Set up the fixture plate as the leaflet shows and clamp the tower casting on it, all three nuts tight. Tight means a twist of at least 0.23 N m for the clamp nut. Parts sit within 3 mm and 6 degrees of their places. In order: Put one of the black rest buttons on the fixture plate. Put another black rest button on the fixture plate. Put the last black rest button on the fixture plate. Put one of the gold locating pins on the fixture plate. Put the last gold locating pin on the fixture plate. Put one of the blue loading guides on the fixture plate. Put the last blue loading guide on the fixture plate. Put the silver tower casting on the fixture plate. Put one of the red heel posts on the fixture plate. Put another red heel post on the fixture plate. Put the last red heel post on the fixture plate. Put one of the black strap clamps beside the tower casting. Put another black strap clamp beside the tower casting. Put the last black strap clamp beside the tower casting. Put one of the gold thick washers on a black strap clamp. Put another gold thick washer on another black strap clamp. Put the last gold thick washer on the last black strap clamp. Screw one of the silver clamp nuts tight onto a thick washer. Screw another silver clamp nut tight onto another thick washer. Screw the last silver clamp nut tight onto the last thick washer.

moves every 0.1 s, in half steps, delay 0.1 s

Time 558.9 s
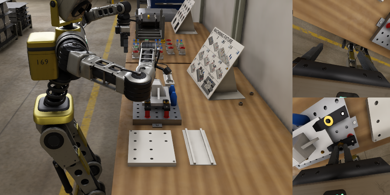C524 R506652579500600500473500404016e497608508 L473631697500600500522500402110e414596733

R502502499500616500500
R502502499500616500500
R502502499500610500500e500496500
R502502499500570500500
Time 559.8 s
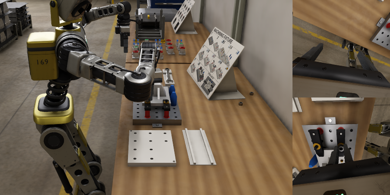C524 R506652580500600500403500477016e497608508 L473631697500600500522500402110e414596733

hold
R500500500
R500500500500474500500
R500500500500428500500
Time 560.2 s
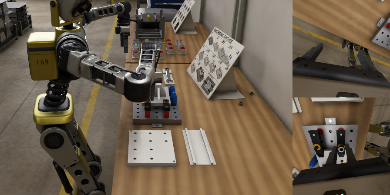C524 R506653579500600500403500477026e497608508 L473631697500600500522500402110e414596733

R500500500500394500500
R500498500500384500500
R500498500500382500500
R500500500500382500500
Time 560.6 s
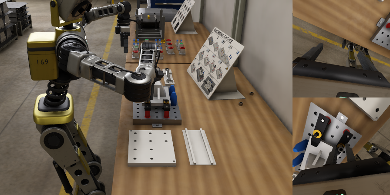C524 R506652579500600500438500421026e497608508 L473631697500600500522500402110e414596733

R501500502500382500500e502490499
R501500502500382500500
R500500500500382500500
R500500500500382500500
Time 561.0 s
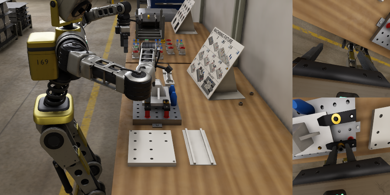C524 R506652579500600500520500402026e497607508 L473631697500600500522500402110e414596733

R500500500500382500500
R500500500500382500500
R500500500500382500500
R500500500500382500500e500490497
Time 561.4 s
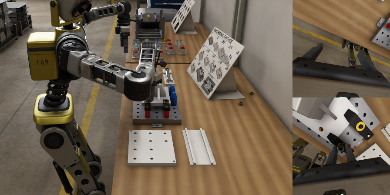C524 R506652579500600500588500453026e497607508 L473631697500600500522500402110e414596733

R500500500500382500500
R500498500500382500500
R500498500500382500500
R500500500500382500500
